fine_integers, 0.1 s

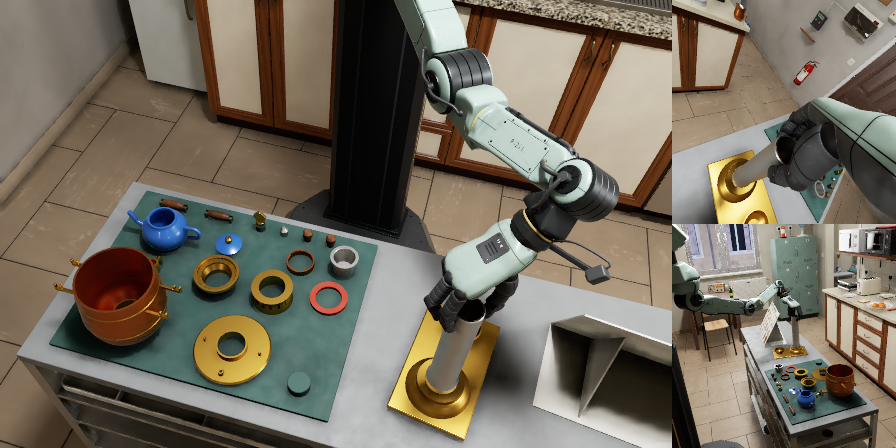R 726 359 279, 1 0 -100, 57 -82 1, 43, tips 21 24 148, 31 87 150, 8 87 150, -13 52 68. Base. Camera 1274 298 1093, -61 -18 -77, -33 94 4
72571,35862,27880,29925,9383,75,4350,2101,2415,14820,3122,8686,14981,790,8664,14959,-1345,5211,6762,0,0,0

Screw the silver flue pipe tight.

72499,35777,27890,29915,9444,64,4599,2106,2285,14832,3115,8794,14983,880,8768,14966,-1344,5220,6765,21,0,-1
